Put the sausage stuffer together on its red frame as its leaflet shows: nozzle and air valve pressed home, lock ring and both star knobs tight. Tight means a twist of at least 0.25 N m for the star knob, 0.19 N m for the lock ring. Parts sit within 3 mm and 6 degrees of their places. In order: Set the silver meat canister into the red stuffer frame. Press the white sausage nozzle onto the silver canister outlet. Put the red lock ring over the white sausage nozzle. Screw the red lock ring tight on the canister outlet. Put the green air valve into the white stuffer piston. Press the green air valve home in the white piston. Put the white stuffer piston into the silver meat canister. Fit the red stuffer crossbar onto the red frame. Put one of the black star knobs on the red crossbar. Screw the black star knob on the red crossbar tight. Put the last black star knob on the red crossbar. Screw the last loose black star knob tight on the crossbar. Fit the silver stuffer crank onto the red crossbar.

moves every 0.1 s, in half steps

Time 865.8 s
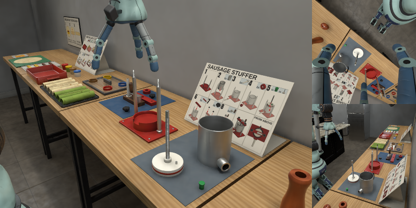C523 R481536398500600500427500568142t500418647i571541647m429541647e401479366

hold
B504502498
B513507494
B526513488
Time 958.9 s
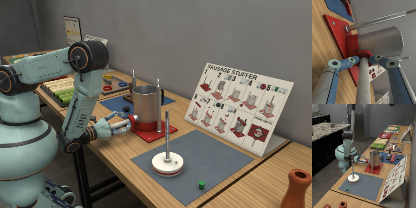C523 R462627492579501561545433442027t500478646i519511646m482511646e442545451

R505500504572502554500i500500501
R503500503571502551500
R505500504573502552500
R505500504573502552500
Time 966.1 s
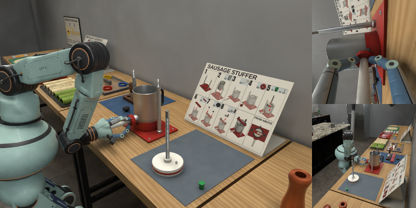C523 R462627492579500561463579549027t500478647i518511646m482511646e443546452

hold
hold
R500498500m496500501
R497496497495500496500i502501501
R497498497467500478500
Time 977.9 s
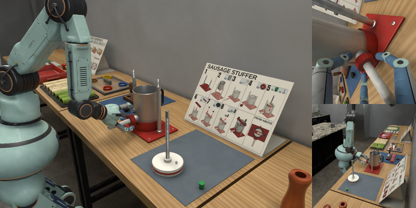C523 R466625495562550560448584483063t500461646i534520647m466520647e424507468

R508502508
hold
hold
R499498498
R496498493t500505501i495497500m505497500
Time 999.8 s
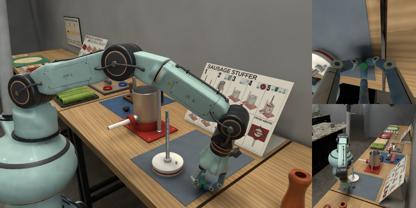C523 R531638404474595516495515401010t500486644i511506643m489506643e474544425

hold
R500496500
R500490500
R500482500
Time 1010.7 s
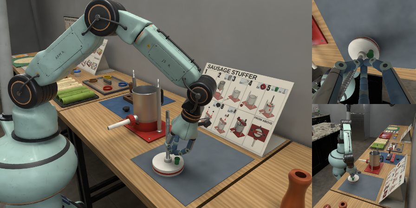C523 R511622428470593519493517402000t500491645i507503645m493503645e462515440

Rt500502499i498499498m502499498
R500500500t500508496i491495494m509495494
Rt500513494i484491490m516491490
Rt500511494m515492491
R500506500t500504498i494497497m506496497
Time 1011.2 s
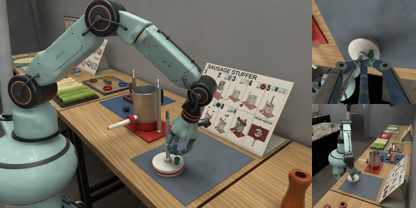C523 R511622428469593519493518402000t500492644i506503644m494503644e462515440

R499510502t500498501i501501501m499500501
R499510502t500495502i505503502m495502502
R498510501t500499500i501500500m500501500
R498508501t500502499i497499499m503499498
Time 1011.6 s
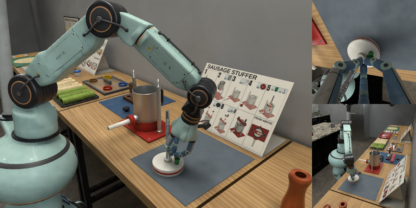C523 R511624428469593519493518402004t500489646i509504645m492504646e463516440

R498508499t500508496i491495495m509495494
R501508498t500511494i486493491m514492491
R501506498t500508496i490495494m510494494
R500506500t500500501i499500500m501500500
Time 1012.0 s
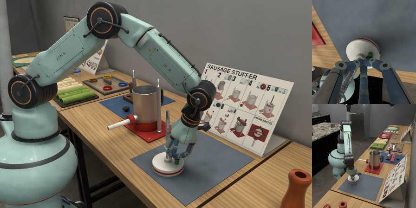C523 R510626428469593519493518402000t500492644i506503644m494503644e464517440

R500506500t500499501i501501501m499500501
R500506500
R502508499
R502510499t500499501i506503504m498502502
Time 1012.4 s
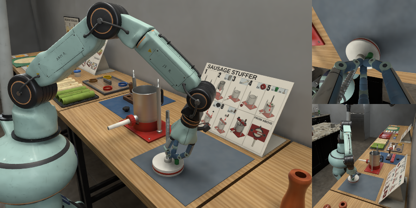C523 R510627428469593519493518402000t500490646i505502643m492503645e464517440

R502510501i507504505m498502501
R502510501i509505506
R500510500i511506507
R499510502i513507508
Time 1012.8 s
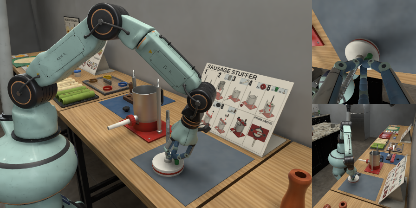C523 R511627428469593519493518402002t500488647i502501642m489505647e464517440

Ri514508508m501500500
Ri516509509m502500500
Ri518510509
Rt500495499i525514508m497503499
R499502502t500487499i536520507m489507499
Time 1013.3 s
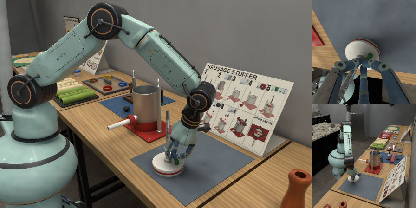C523 R511627428470593519493518402003t500488647i503502643m489506647e464517440

R499490502i539522506
R504476499499500496500t500491500i539522506
R507464496496500493500i533519503
R513460491493500488500i515509501
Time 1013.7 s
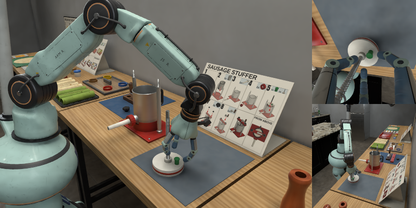C523 R512621427473595517494516401049t500475646i542524648m479512646e461514441

R517456490490500485500i488493499
R515466492489500487500i480489499
R510476493493500490500i481489498
R505488495
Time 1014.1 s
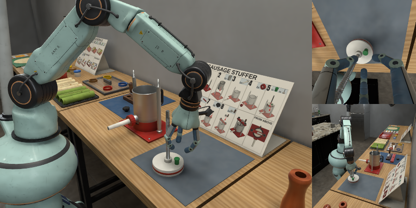C523 R515614426482598511495511401037t500475646i525514647m478512646e456508443

R501494498499500498500
hold
hold
R500494500
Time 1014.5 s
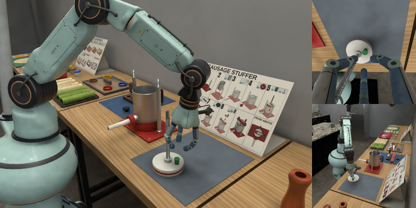C523 R515614425483598511495510401034t500475646i522513646m478512646e456507443

R498486499499500498500
R496474499497500495500
R495462503495500495500
R493454504494500492500
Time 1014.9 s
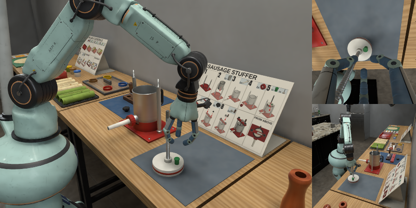C523 R514607426487599508496508400034t500475646i522513646m478512646e452503444

R488450505494498490500
R481458509493498490500
R475472516493500490500
R471484521493500490500
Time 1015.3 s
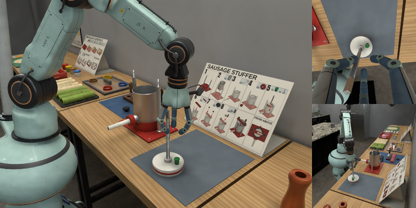C523 R510600428495600503497503400034t500475646i522513646m478512646e442495449

R469494522493500490500
R474498518
R482500512497500497500
hold
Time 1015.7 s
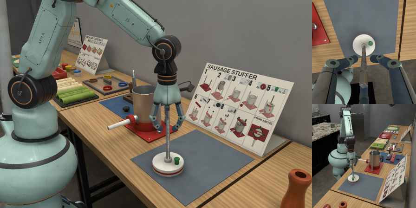C523 R505599431500600500497500400034t500475646i522513646m478512646e435490452

hold
hold
R500498500
R502498501t500504500i496498500m504498500
hold
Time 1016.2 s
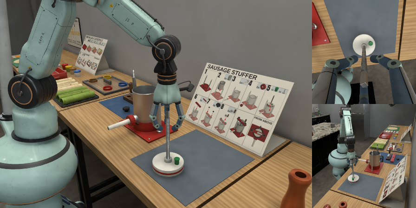C523 R505599431500600500497500400033t500475646i521513646m479512646e435490452

Rt500504500i496498500m504498500
Rt500504500i496497500m504498500
Rt500504500i496497500m504498500
Rt500504500i496497500m504498500
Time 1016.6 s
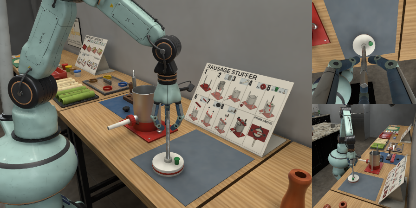C523 R505599431500600500497500400022t500481646i517509647m484509646e435490452

Rt500504500i496498500m504498500
Rt500504500i496498500m504498500
Rt500504500i496498500m504498500
Rt500504500i496498500m504497500
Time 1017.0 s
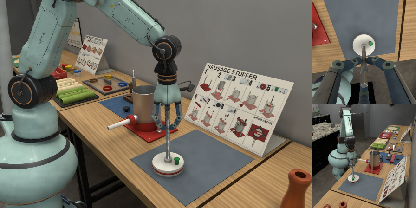C523 R505599431500600500497500400013t500485647i513507647m488507647e435490452

Rt500499500i499500500m504497500
Rt500499500m502499500
Rt500511494i485491491m513493491
Rt500521489i475485482m523487482
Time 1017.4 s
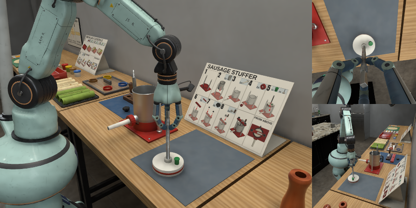C523 R505599431499600500497500400009t500486646i511507647m491505646e435490452

Rt500519490i477486484m521488484
Rt500520488i475485481m523486482
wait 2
R499490502t500519489
R499478502
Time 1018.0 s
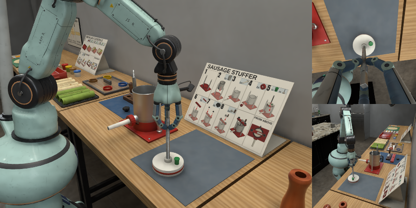C523 R505599431499600500497500400007t500488646i510507646m491505646e435490453

R499462504501502498500t500521488i474483480m524486481
R498450506t500523486i471482476m527484478
R492434512500504500500t500526483i468480472m530483474
R486428521500506500500t500527482i467479470m531482472
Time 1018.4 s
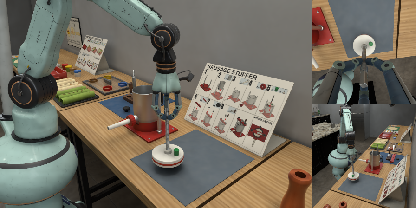C523 R505589433500600500495500400007t500488646i510507646m491505645e429487454

R481424530500508500500
R475422537502508501500
R471422544502510501500
R469428549500510500500
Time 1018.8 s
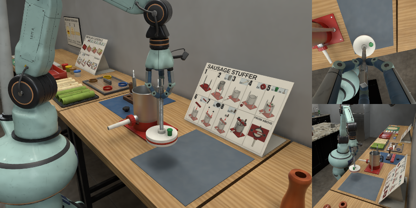C523 R499572440501600500488500401007t500488646i510507646m492505645e418483458

R469434551499510502500
R466436553501510502500
R465444557502510501500
R462452562500508500500
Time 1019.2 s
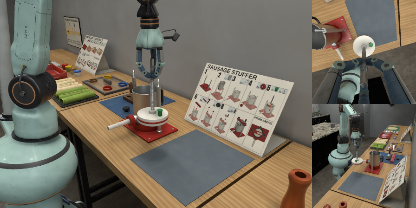C523 R493560450501600500482500402007t500488646i510507646m492505645e406480461

R457456565499508502500
R454460566501508502500
R456462567502508501500
R457462569502508501500
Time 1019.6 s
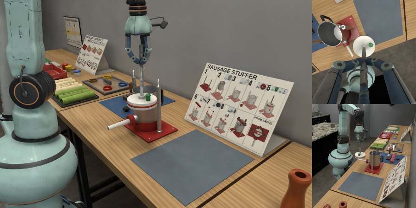C523 R483552465501600500476500403007t500488646i510507646m492505645e395479461

R463468571502510501500
R468476576502510501500
R474486578502510501500
R479492581502510501500i468478470m531483473
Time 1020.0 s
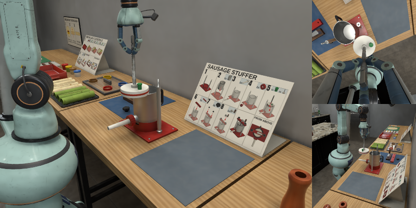C523 R475546482501600500468500405007t500488646i509507646m492505645e390479459

R492498579502510501500
R509502577502508501500
R528502570
R539502561502502501500
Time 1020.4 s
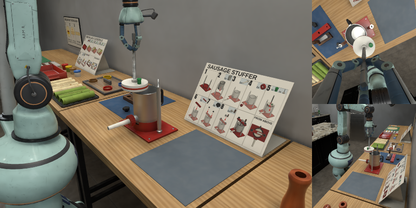C523 R476546499501600500463500407007t500488646i510507646m492505645e397479461

R540502551
R536502541
R527502529500500500500
R518502518
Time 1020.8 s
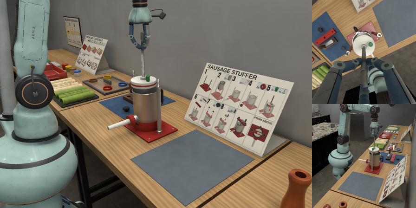C523 R483547508500600500462500407007t500488646i510507646m492505645e407481466

hold
hold
hold
R500498500
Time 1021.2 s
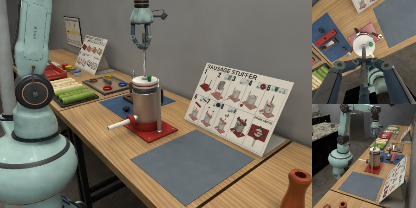C523 R484547509500600500462500407007t500488646i510507646m492505645e408481467

hold
R498500501502498499500
R496504501502494499500i469478470m530483474
R496506501
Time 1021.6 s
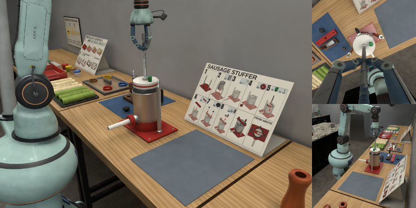C523 R484548509501600501463501407007t500488646i510507646m492505645e407481466

R498508501
R500508500
R501508498
R501508498
